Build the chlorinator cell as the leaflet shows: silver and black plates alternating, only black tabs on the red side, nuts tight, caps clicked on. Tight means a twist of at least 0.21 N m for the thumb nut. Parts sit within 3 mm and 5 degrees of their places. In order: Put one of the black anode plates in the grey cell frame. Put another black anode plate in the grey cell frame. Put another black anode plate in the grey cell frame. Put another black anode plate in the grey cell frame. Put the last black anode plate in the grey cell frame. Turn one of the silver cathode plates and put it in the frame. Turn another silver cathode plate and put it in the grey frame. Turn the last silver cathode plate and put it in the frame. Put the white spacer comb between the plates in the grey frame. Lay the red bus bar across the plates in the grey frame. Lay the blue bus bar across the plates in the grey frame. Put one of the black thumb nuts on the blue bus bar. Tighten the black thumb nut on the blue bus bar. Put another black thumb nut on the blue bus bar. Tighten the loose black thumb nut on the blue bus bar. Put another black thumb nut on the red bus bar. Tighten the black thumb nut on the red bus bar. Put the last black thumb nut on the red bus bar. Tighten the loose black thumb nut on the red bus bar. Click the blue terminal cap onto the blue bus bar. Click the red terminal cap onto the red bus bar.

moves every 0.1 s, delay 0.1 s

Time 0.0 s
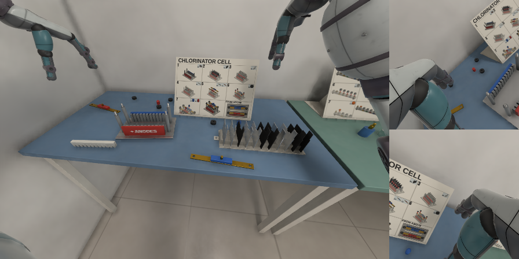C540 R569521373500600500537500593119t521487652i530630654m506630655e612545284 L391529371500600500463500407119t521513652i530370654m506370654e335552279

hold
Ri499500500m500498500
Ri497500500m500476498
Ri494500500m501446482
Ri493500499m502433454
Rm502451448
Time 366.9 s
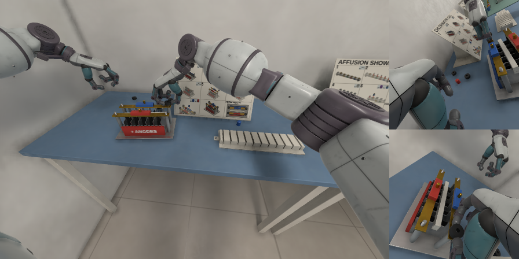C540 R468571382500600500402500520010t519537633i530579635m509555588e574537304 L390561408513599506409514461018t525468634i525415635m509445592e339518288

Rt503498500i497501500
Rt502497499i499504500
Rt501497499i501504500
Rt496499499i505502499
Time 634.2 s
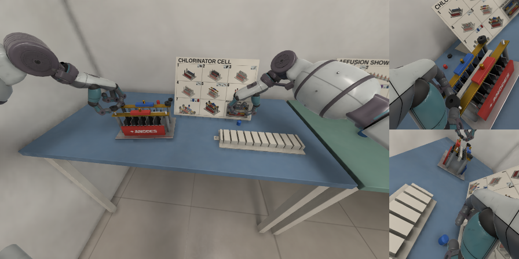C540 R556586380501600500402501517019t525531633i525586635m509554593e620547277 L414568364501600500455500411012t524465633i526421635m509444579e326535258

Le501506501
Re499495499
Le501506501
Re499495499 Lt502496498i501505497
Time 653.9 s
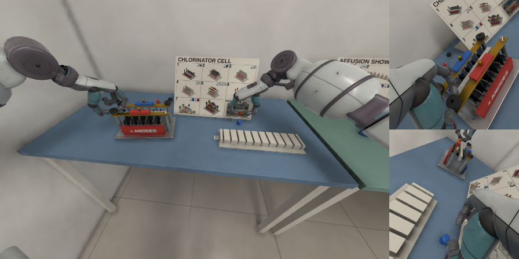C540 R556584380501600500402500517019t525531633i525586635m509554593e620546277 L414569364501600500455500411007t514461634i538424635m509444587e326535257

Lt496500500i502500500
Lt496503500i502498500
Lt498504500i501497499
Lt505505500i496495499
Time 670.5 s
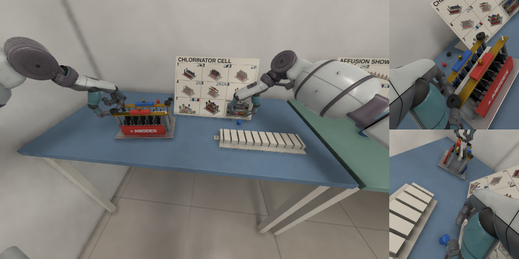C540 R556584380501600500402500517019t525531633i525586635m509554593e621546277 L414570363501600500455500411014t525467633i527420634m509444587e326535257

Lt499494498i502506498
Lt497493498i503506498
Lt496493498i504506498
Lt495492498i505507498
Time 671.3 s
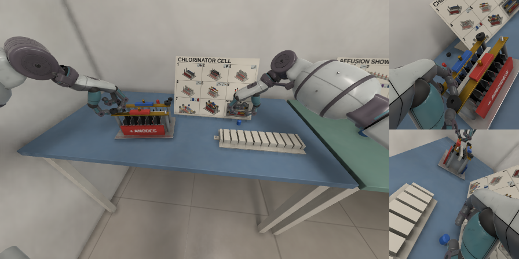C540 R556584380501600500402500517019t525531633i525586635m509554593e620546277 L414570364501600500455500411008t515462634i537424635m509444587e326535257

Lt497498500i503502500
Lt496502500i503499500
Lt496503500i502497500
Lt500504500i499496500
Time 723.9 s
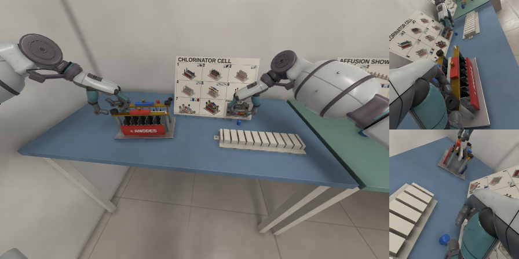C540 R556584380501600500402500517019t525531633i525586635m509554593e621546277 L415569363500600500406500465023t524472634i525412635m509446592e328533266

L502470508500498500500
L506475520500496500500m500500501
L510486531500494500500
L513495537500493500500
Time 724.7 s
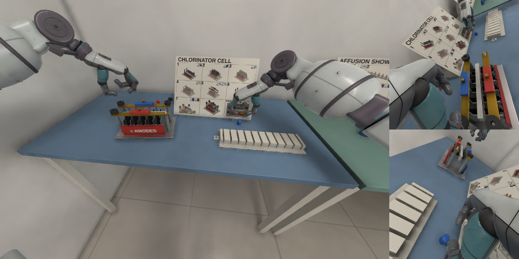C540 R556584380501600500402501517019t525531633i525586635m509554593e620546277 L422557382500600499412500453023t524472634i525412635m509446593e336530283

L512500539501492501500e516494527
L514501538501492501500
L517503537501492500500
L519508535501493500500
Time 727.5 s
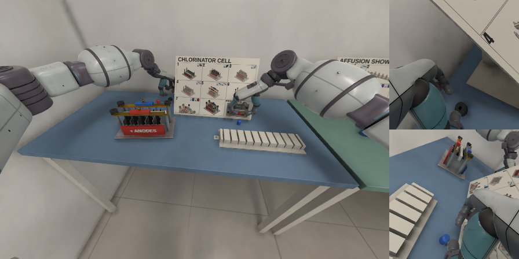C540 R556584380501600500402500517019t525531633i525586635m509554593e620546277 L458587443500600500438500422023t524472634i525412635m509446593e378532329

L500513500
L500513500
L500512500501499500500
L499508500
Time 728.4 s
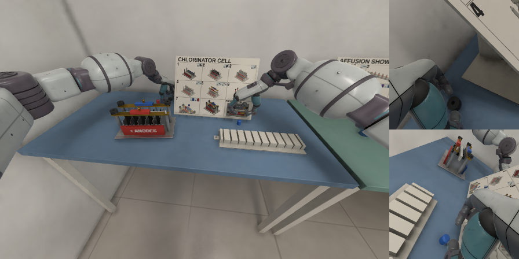C540 R556584380501600500402500517019t525531633i525586635m509554593e620546277 L458595443500600500439500420023t524472634i525412635m509446593e377535329

L500503500
L500503500
L500504500
L500504500
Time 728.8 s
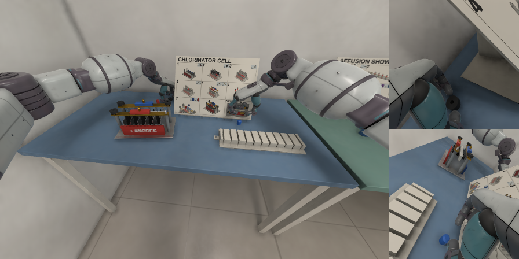C540 R556584380501600500402500517019t525531633i525586635m509554593e620546277 L458596443500600500439500420023t524472634i525412635m509446593e377535329

L500504500
L500504500
L500504500
L500504499e500498500
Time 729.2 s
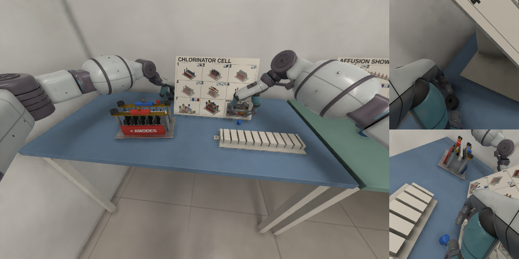C540 R556584380501600500402500517019t525531633i525586635m509554593e620546277 L458598443500600500439500420023t524472634i525412635m509446593e378536329

L500504499
L500500500
hold
hold
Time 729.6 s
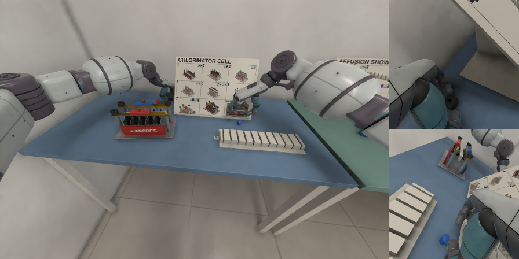C540 R556584380501600500402500517019t525531633i525586635m509554593e620547277 L458598443500600501439501420023t524472634i525412635m509446593e378536329

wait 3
Lt500498500i500502501
Lt500495499i500505500
L499500499i501505500
L499501499t500496500i501505500
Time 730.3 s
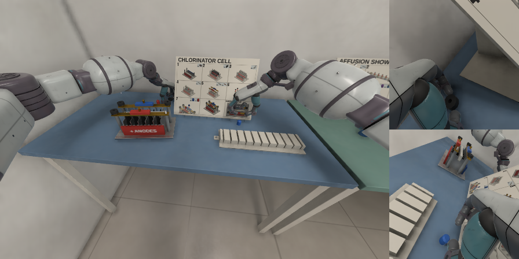C540 R556584380501600500402500517019t525531633i525586635m509554593e620546277 L458598443500600501439501420020t524470633i525414635m509446593e378536329

Li501505500
Li500505500
Lt500502500i500501500
Lt500500499i500501499m500500498
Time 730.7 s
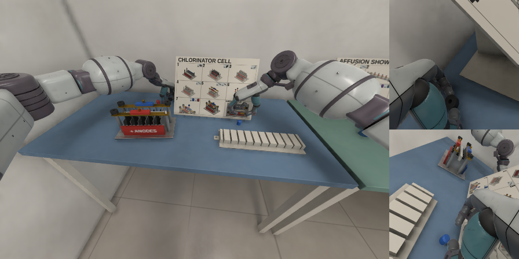C540 R556584380501600500402500517019t525531633i525586635m509554593e620546277 L458598442500600501439501420014t524467634i526419635m509446593e377536329

Lt501497498i501503498m500501496
L500501500t501495498
L500501500t501495499i501505499m500500496
L500501500t500496499m500500496
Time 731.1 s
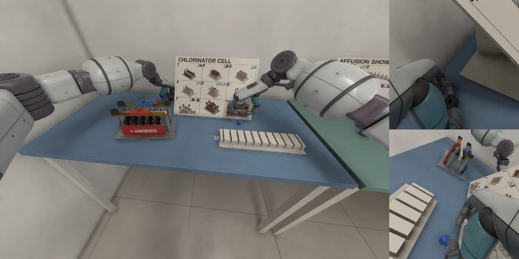C540 R556584380501600500402500517019t525531633i525586635m509554593e620546277 L458599442500600500439500420012t525466632i526420634m509447589e377536329

Lt500496499m500500496
L500502500t500495499i501506499m500500496
Lm500500496
hold
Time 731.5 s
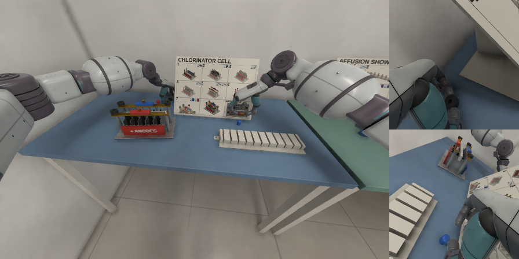C540 R556584380501600500402500517019t525531633i525586635m509554593e620546277 L458598442500600501439501420012t524466633i527420635m509447584e377536329

Lm500500496
L500502500
hold
Lm500498499
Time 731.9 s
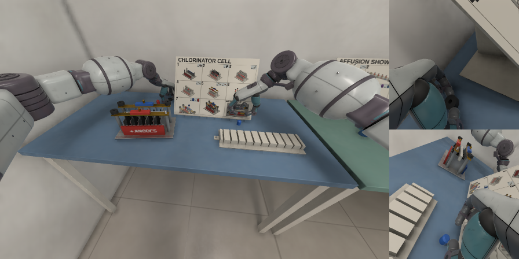C540 R556584380501600500402500517019t525531633i525586635m509554593e620546277 L458598442500600501439501420012t524466633i527420635m509446580e377536329

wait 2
L500497501
L500494501
L500491501
L500490499
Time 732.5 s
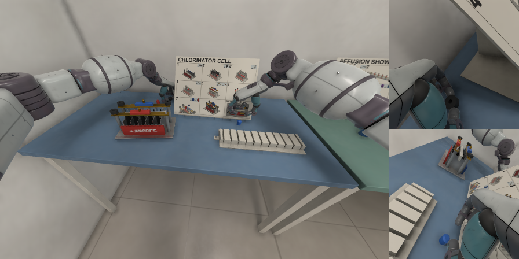C540 R556584380501600500402500517019t525531633i525586635m509554593e620546277 L458597443500600500439500420013t524466633i527420636m509445579e377536329

L500489499
L499490500
L498488499
L497485497
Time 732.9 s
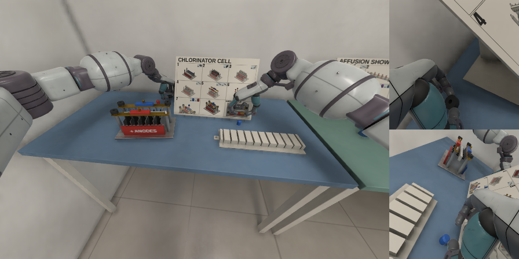C540 R556584380501600500402500517019t525531633i525586635m509554593e620546277 L458593443500600501439501420013t524466633i527420636m509445579e377534329

L496477495499501500500
L496470493e494487496
L496466491
L495467489
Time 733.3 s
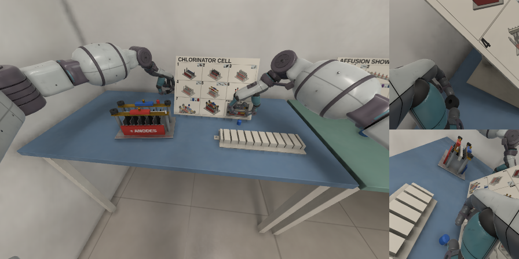C540 R556584380501600500402500517019t525531633i525586635m509554593e620546276 L456582440500600500439500421013t524466633i527420636m509445579e375531327

L495471485499499501500
L495476479499498501500
L496480474500498500500
L495482471500498500500
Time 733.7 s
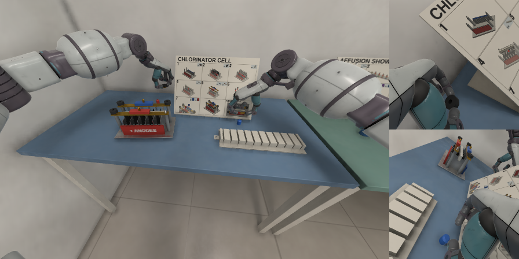C540 R556584380500600500402500517019t525531633i525586635m509554593e620546276 L454571433499600500440500420013t524466633i527420636m509445579e370527324

L496484469499498500500e480493483
L496484468499497500500
L496484469499497500500
L496484470499497500500
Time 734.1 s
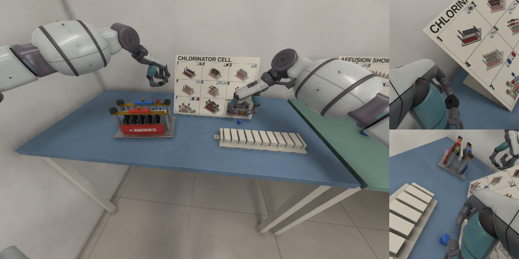C540 R555583379500600500402500517019t525531633i525586635m509554593e620546276 L452563420500600500443500418013t524466633i527420636m509445579e362523316

L497484469499498500500
L497486468499498500500
L501488468499498500500e486496485
L505491468499497500500
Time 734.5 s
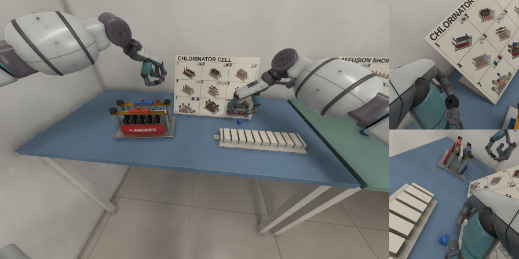C540 R555583380500600500402500517019t525531633i525586635m509554593e621546276 L451557407500600500446500416013t524466633i527420636m509445579e355523310

L509495468
L512500468499498500500
L513502470
L514502469499498500500
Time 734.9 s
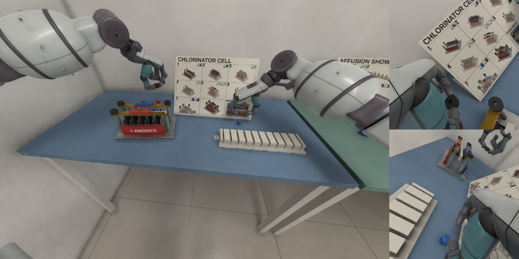C540 R556584380501600500402500517019t525531633i525586635m509554593e620546277 L455556394500600500449500414013t524466633i527420636m509445579e351524305

L514502468499498500500
L514501468500498500500
L513501469500498500500
L513501469e498497497
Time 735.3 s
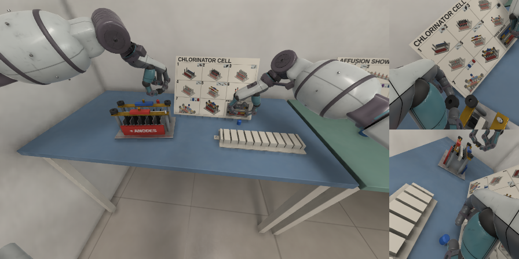C540 R556584380500600500402500517019t525531633i525586635m509554593e620546277 L461557381500600500452500412013t524466633i527420636m509445579e349525303

L513502468499498500500
L513504469
L511512473499499500500
L509518481499499500500
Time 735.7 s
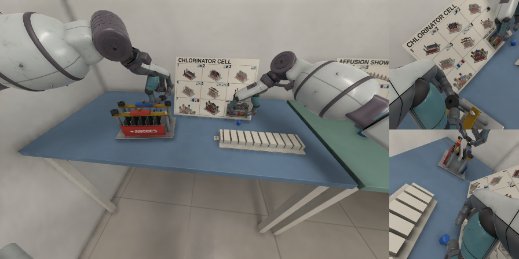C540 R556585380501600500402500517019t525531633i525586635m509554593e620547277 L466559368500600500454500411013t524466633i527420636m509445579e348525302

L505521489
L502519496
L501511499
hold
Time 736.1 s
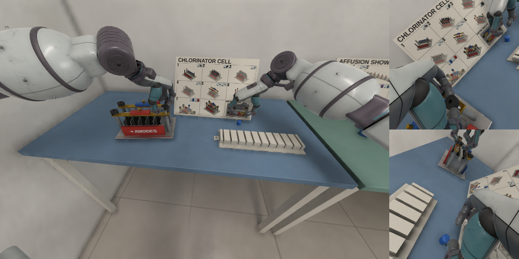C540 R556585380501600500402500517019t525531633i525586635m509554593e620547277 L468567364500600499455499411013t524466633i527420636m509445579e348527302

hold
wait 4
L500500501t501495498i500507496m500499499
L499501501t502494498
L499502501
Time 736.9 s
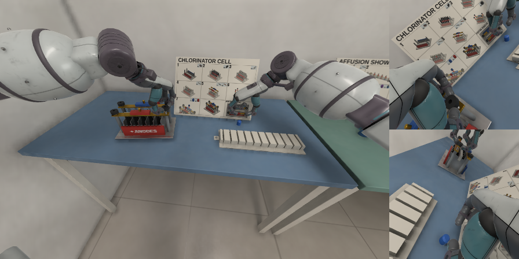C540 R556585380501600500402500517019t525531633i525586635m509554593e620547277 L468567364500600499455499411013t524466633i526420636m509444579e348527302

L500502500t501494498
L501502500
hold
L500502500
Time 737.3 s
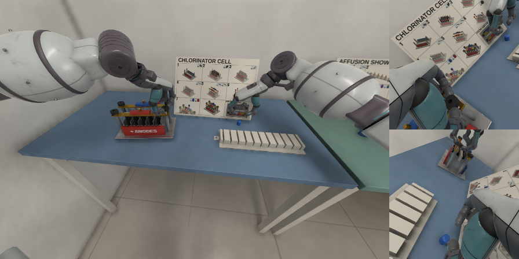C540 R556585380501600500402500517019t525531633i525586635m509554593e620547277 L468568364500600499455499411013t525466633i526421635m509444578e348527302

L500502499
L500502499
L500502500
L500502500
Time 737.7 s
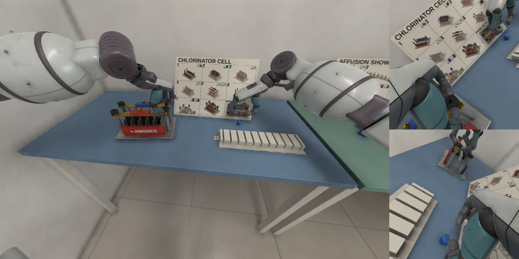C540 R556585380501600500402500517019t525531633i525586635m509554593e620547277 L468569364500600499455499411013t525466633i526421635m509444578e348527302

L500502500
L500502500
L500502500
L500502500
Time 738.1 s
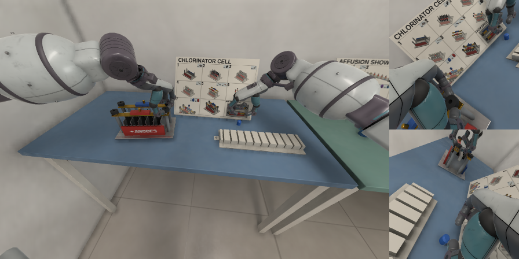C540 R556585380501600500402500517019t525531633i525586635m509554593e620547277 L468570364500600499455499411013t525466633i526421635m509444578e348528302

L500502500
L500502500
Lt500495498i501505498
L500500500t500496499
Lt500495498
hold
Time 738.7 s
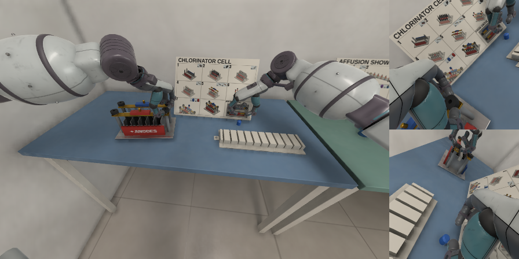C540 R556585380501600500402500517019t525531633i525586635m509554593e620547277 L468570364500600499455499411013t525466633i526421635m509444578e348528302

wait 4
Lt500498499i500500499m500500502
Lt500502500i500495500m500500503
Lt500503500m500500504
hold
Lm500500502
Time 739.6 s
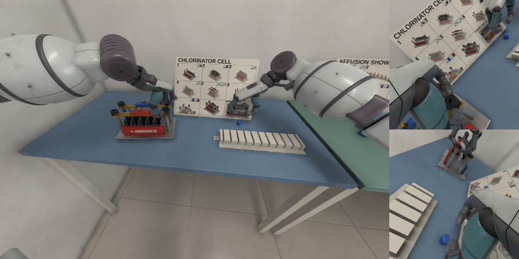C540 R556585380501600500402500517019t525531633i525586635m509554593e620547277 L468570364500600499455499411018t525468633i526416635m509444582e347528302

Lm500500502
Lt500499500i500501500
Lt500497499i500504499m500500502
Lt500494499i500507499
Lt501492499i501509499
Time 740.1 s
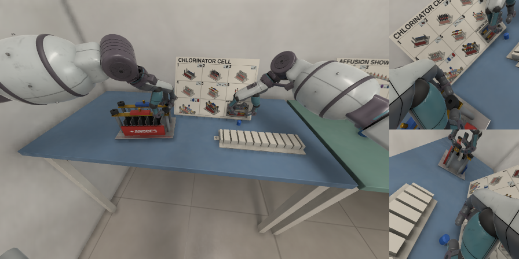C540 R556585380501600500402500517019t525531633i525586635m509554593e620547277 L468570364500600499455499411016t525467633i526418634m509444585e348528302

L500500501t499493499i501507499m500500501
Lt498494498i502506498
Lt496494498i503506498
Lt495493498i505506498
Lt494492498i506507498m500500501
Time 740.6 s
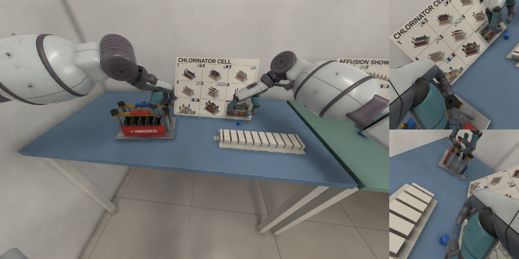C540 R556585380501600500402500517019t525531633i525586635m509554593e620547277 L468570364500600499455499411013t524466633i528421635m509444586e348528302

Lt494491498i506507498
Lt495490498i505508498
Lt496490498
Li501507498
